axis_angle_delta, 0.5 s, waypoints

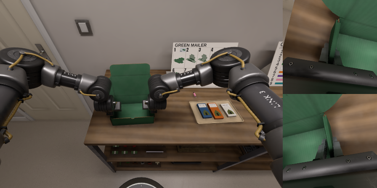R 548 -55 39, 50 4 -86, 7 -100 0, 17. L 536 165 27, 46 3 -89, 6 -100 0, 9. Base. Head 0 49. Camera 125 1 627, 66 0 -75, 0 -100 0

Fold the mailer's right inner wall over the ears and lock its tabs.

right position: 0.2 0.0 -2.1; rotation: -0.25 0.97 -0.04 0.4; gripper: 0.9
left position: 0.2 -0.1 -0.9; rotation: 0.05 -0.96 -0.26 2.4; gripper: 0.9
base: 0.0 0.0 0.0
